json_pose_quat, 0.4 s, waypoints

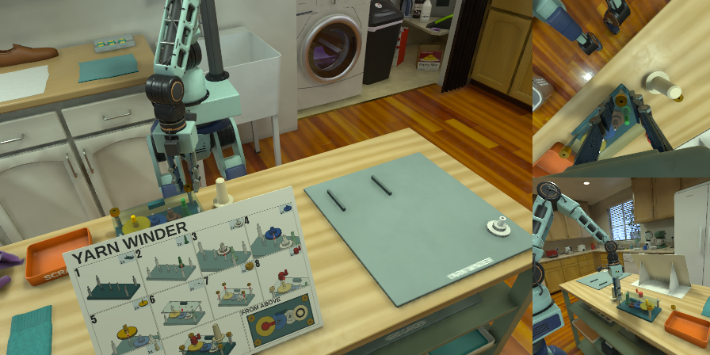R 402 -94 88, 0 0 -100, 43 90 0, 35. Base. Camera 1272 -154 740, -75 25 -61, 36 93 -6
{"arm": {"position": [0.402, -0.094, 0.088], "rotation": [0.000, 0.222, 0.975, 0.001], "gripper": 0.035}, "base": [0.000, 0.000, 0.000]}

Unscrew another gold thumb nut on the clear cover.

{"arm": {"position": [0.402, -0.095, 0.088], "rotation": [0.000, 0.219, 0.976, 0.001], "gripper": 0.016}}
